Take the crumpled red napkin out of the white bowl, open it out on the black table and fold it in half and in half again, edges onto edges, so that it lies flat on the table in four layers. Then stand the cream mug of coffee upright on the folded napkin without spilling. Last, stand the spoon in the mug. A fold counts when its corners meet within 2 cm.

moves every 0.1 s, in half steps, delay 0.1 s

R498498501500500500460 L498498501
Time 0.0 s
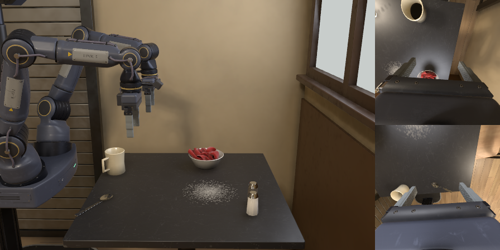C517 R456594533500600500497500400110e379526522 L462598623500600500503500600110e391528655

R496502500500498500460 L496500500499502498500
R493508500500496500460 L493504497499508498500
R487514498500490500460 L487508494496516498500
R482520497500486500460 L480512491495524496500
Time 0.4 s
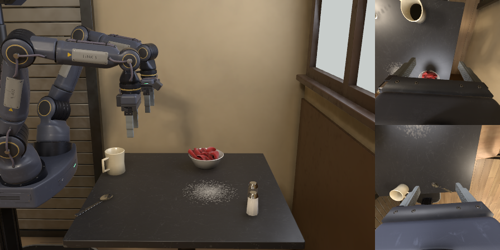C517 R455595533500600500499500400085e378526521 L461599622501600499507501600110e390528655

R475528497500482500460 L475516490494530494500
R470536497500478500467 L473518486493534493500
R468540498500474500500 L473520486493536493500
R468542498500474500500 L470520486491538494500
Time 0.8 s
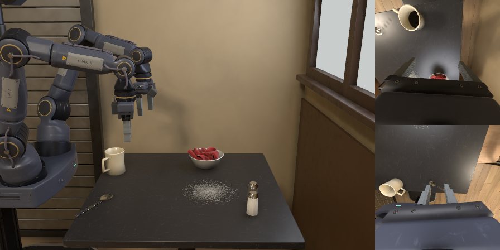C517 R450602532499600500513500401030e375526520 L456602620504600494529504596110e386527658

R467542497499474498500 L470520486491538494500
R466542498499474498500 L469520484491538494500
R466540498500474500500 L470520486493538493500
R467542497500474500500 L472522485493538493500
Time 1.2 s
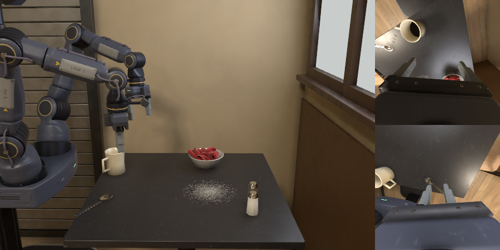C517 R444611532500600500531500405030e372525518 L450607617506599487554507584110e382526662

R467542497500474500500 L472520485493538493500
R467542497500474500500 L470520486491538494500
R466542495500474500500 L468520487491538494500
R467542497500474500500 L468520487491536494500
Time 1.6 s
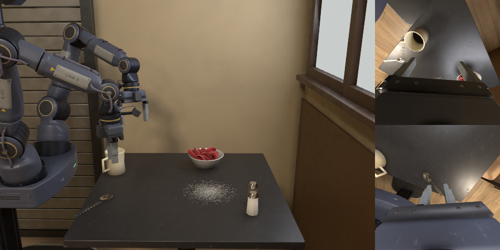C517 R437620531500600500549500413030e370525517 L445611614507598480575508566110e379525664

R467542497500474500500 L469520484493536493500
R467542497500472500500 L469522484493538493500
R466542498500472500500 L467522485493540493500
R466542498502474499500 L468520487491538494500
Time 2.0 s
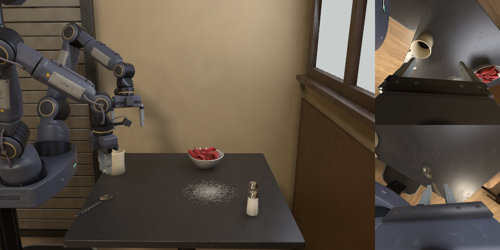C517 R431629530500600500565500424030e369525516 L439616610506596473590507543110e378526666

R467542497500476500500 L470518486491536494500
R467542497500474500500 L470520486491538494500
R470544497500474500500 L470522486493538493500
R473544498500474500500 L473522486493538493500
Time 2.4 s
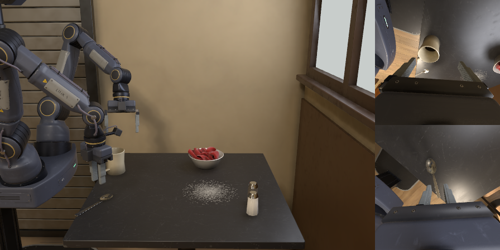C517 R424638530500600500578500437030e369525515 L433620607502594467598504517110e377526668

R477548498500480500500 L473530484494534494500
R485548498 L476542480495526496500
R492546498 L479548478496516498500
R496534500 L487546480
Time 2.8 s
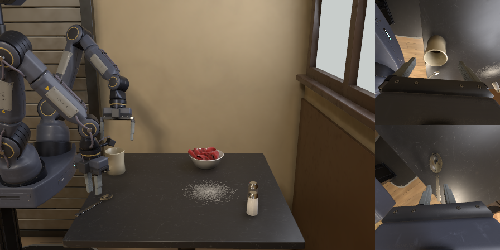C517 R421648529500600500584500446030e374527514 L428628604498593463600500495110e381527669

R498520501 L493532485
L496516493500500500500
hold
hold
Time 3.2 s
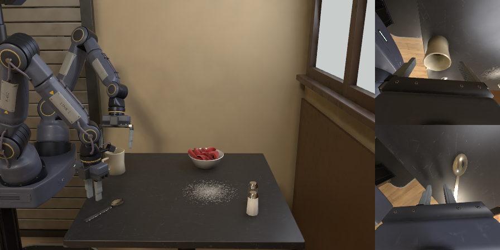C517 R421652529500600500584500446030e379529514 L427634601497593463600500493110e387529667

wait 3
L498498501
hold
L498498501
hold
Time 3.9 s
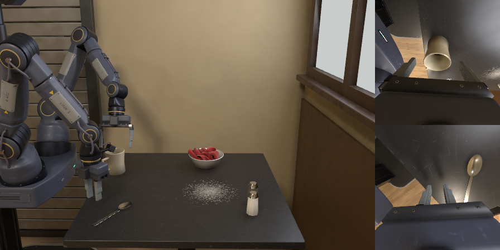C517 R420652529500600500584500446030e379529514 L427633601497593463600500493110e387529667

hold
R515498486 L498510497
R533496470500502500500 L497522492
R557496451500504500500 L496536486
R570500442500506500500 L497540483
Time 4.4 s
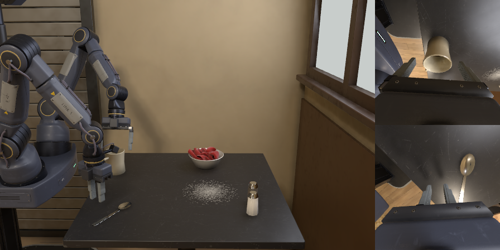C517 R425652525500600500584500445030e380529514 L427636600497593463600500493110e389530667

R570512442 L496544482
R554524455499504498500 L497540483
R528534473 L497534488
R510538489 L499524491
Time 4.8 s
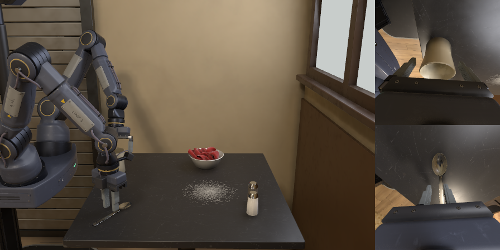C517 R438655515500600500582500442030e388535510 L426645597497593463600500493110e396533663

R500526500 L500512496
hold
hold
hold
R498502501
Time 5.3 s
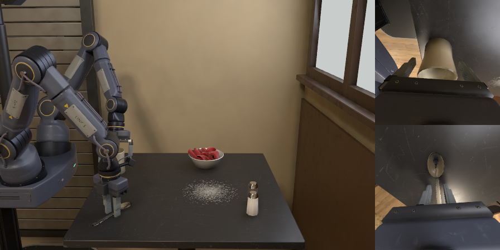C517 R438659514500600500582500442030e392537510 L426648596497593463600500493110e400535661

R498500501500500500470 L497498499500500500460
L497498499500500500460
L497498499500500500460
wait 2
L498500501500500500460
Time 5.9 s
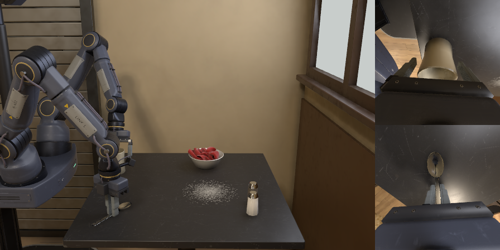C517 R439659514500600500582500442010e392537510 L426648595497593463600500493099e399535661

L498500501500500500460
L498500501500500500490
R498496504 L498498501499500498490
R498478504 L498490501499500498490
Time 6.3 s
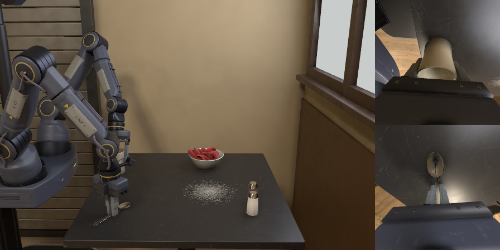C517 R439659514500600500582500442009e392537510 L426648595497593463600500493076e400535661

R497456511 L499478503
R494442536500498500500 L503466505
R490444567500496500500 L508460509500500500500
R489466592500492500500 L522464520
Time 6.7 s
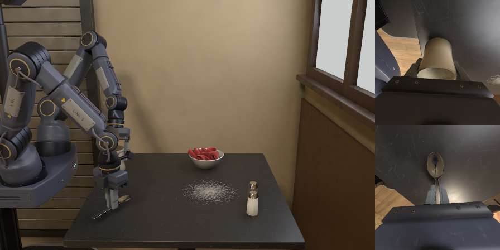C517 R438652517500600500582500443009e387534511 L426644596498593462600500493076e397533662

R487486607500492500500 L534472533
R486498614500492500500 L547484541
R486500614500492500500 L550494547
R485500613502492499500 L551498548
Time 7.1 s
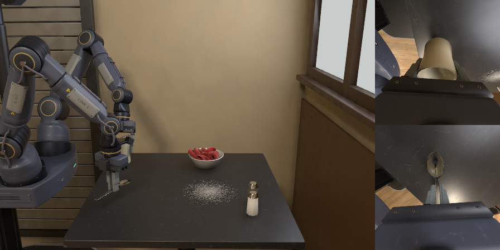C517 R436647537500600499585500447009e387531518 L433639602497593463600500493076e394533667

R485498613502492499500 L552498550
R485498613500490500500 L554498549
R487498612500490500500 L554498549
R488500613502492499500 L556498548
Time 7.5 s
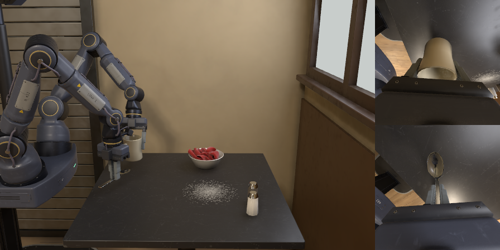C517 R433647560500600499588500452009e391531528 L444639612497593462600500493076e397536671

R485500613503492501500 L554498549
R485498613501492502500 L554498549
R485498613500492500500 L553498547
R485498613502492499500 L548498543
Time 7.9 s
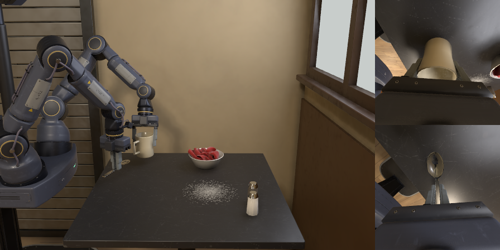C517 R431647583500600500591500457009e396532541 L456639622497593462600500493076e400540674

R486500610502492499500 L542504537
R487502612502490499500 L529514524
R488508602500492500500 L515526512
R489524577500494500500 L502528503
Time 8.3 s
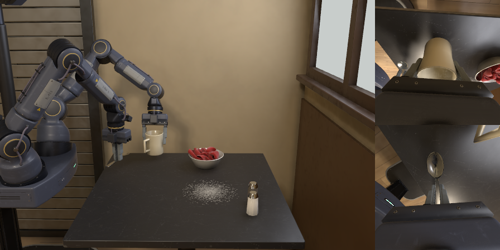C517 R428648607500600500593500463009e400536556 L465641630497593462600500493076e404544676

R492540552 L500524500
R498548523502498499500 L499518498
R497544507502498499519 L499516498500500500534
R497526499 L497508499
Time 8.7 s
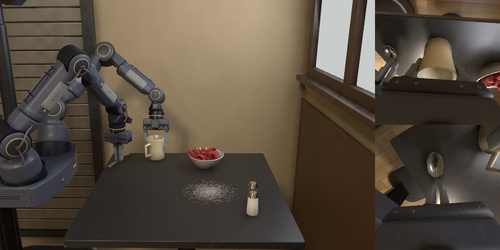C517 R427655619500600499594500466009e403542568 L465646630497593462600500493076e407547677

L497502499
hold
hold
hold
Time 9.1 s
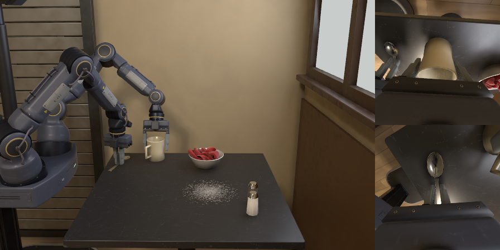C517 R427658619500600500594500466020e404544569 L465648630497593462600500493091e408548677

hold
hold
hold
hold
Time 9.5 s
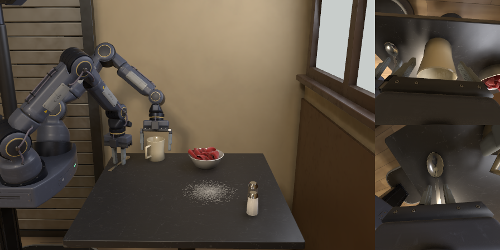C517 R427658619500600500594500466028e404544569 L465648630497593462600500493110e408548677

hold
hold
R498498497 L497498495
hold
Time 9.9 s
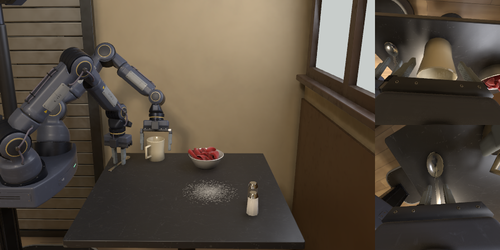C517 R427658619500600500594500466028e404544569 L465648630497593462600500493110e408548677

hold
hold
R499476498 L499480506
R501450497 L500460514
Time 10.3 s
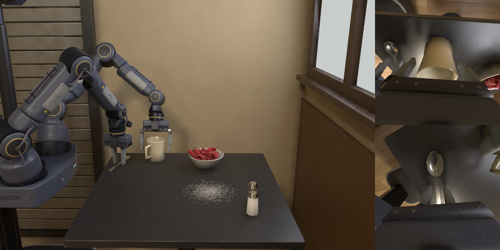C517 R427658619500600500594500466028e404543569 L465648630497593462600500493110e408548677

R507420496 L499436524
R515404491 L497422533
R538400481504494500500 L489418542504494500500
R556408472506488499500 L480424550510488501500
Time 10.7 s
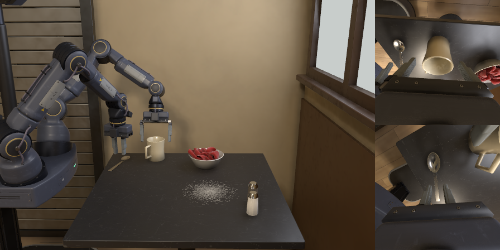C517 R428644618501600500594500466028e400538562 L465636635497593462600500493110e402543678

R575422465508486497500 L465438557514480503500
R587432465510486496497 L456446565517474504500
R594450470508486495500 L450454567518470503500
R607460476505486490500 L449452569520470502500
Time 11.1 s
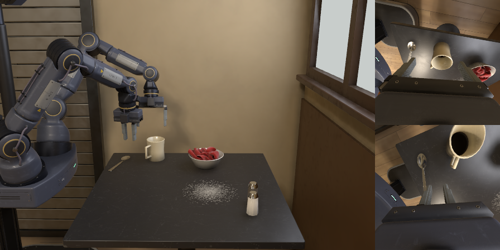C517 R443628612501600506597500475028e400536551 L459623646501595470600501506110e389535678

R611478485503486486500 L452458563518474503500
R618492493503488482500 L457462555515478502500
R617502498502488480500 L466472540511482503500
R619504502501488478500 L477480528508488502500
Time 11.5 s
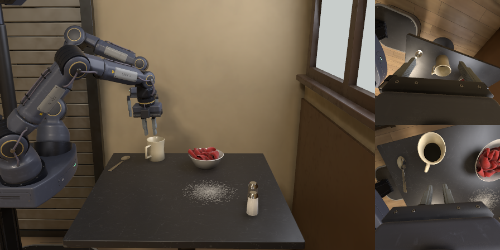C517 R466622609509599509598492484025e407541550 L449615660504598483597501526110e374528676

R618508504502490480500 L489490512
R616514505502490480500 L495496503
R598532505500492486500 L499498498502500499500
R579550505497494492500
